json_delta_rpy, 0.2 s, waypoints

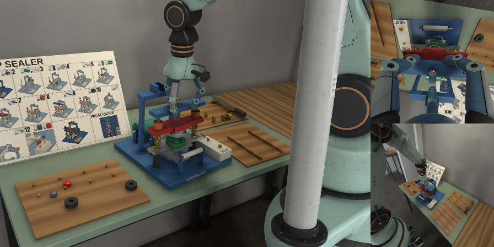R 395 98 198, 3 -7 -100, 41 91 -5, 53, tips 0 -37 148, 31 19 145, -26 16 151. Base. Camera -325 650 571, 71 -57 -43, -60 -80 7

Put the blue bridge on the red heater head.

{"arm": {"position": {"x": 0.5, "y": -0.1, "z": -4.3}, "grip": 0.27, "thumb": {"thumb_x": 0.0, "thumb_y": 1.4, "thumb_z": -0.2}, "index": {"index_x": -2.1, "index_y": 0.4, "index_z": 0.0}, "middle": {"middle_x": 5.3, "middle_y": -3.6, "middle_z": -1.4}}, "base": {"forward": -0.5, "left": 0.0, "turn_left": 0.0}}
